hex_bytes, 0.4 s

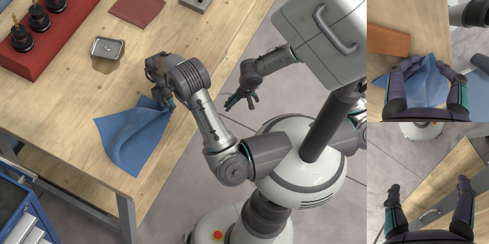R 255 1429 822, 0 100 0, -96 0 -29, 83, tips 0 -50 96, 8 49 97, -8 49 97. L 28 1412 794, 17 96 -22, 60 -28 -75, 23, tips 0 18 96, 8 -17 97, -8 -17 96. Camera 2334, 5 88 47, 100 -5 0

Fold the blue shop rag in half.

80080080080080080000080080080080080080080080080081480280B8F3800833E8280078D80080086A7FC800865809
